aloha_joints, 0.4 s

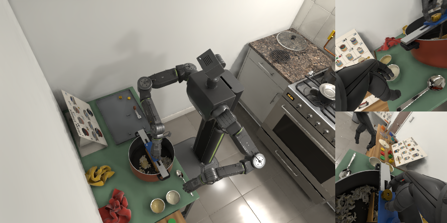R joints 88 11 -106 97 62 -42 41, 464 126 177, 0 0 -100, 52 86 0, 17, tips 5 18 105, 21 58 106, 6 37 59, -8 33 54, -18 33 48. L joints -35 50 24 125 58 -56 16, 371 357 123, 0 -24 -97, -100 0 0, 35, tips 13 -15 105, 18 -63 105, 3 -63 105, -10 -64 102, -24 -66 92. Torso joints 817. Base. Camera 820 720 1620, -33 -49 -81, -88 48 6
[-0.612, 0.866, 0.419, 2.180, 1.005, -0.973, 0.283, 0.44, 0.013, -0.015, 0.105, 0.018, -0.063, 0.105, 0.003, -0.063, 0.105, -0.010, -0.064, 0.102, -0.024, -0.066, 0.092, 1.534, 0.196, -1.854, 1.686, 1.080, -0.737, 0.713, 0.21, 0.005, 0.018, 0.105, 0.021, 0.058, 0.106, 0.006, 0.037, 0.059, -0.008, 0.033, 0.054, -0.018, 0.033, 0.048, 0.817, 0.000, 0.000, 0.000]

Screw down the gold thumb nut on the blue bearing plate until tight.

[-0.612, 0.867, 0.419, 2.180, 1.005, -0.973, 0.282, 0.44, 0.013, -0.015, 0.104, 0.018, -0.062, 0.105, 0.003, -0.063, 0.105, -0.010, -0.063, 0.102, -0.024, -0.066, 0.092, 1.534, 0.196, -1.854, 1.685, 1.080, -0.737, 0.713, 0.00, 0.005, 0.034, 0.104, 0.022, 0.042, 0.103, 0.006, 0.037, 0.059, -0.008, 0.033, 0.053, -0.018, 0.033, 0.049, 0.817, 0.000, 0.000, 0.000]
